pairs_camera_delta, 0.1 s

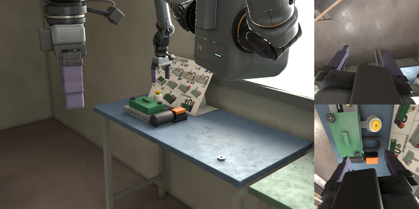R 21 -139 1945, -1 94 34, 69 -24 68, 94. L -153 -22 650, 0 94 33, -31 -32 90, 94. Base. Camera 1550, 1 -94 -33

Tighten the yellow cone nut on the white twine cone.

R: position x=+2 y=-2 z=-10 rotation rx=-0.3 ry=+0.1 rz=-0.1 | L: position x=+0 y=+0 z=+0 | base forward=+0 left=+0 turn_left=+0.0
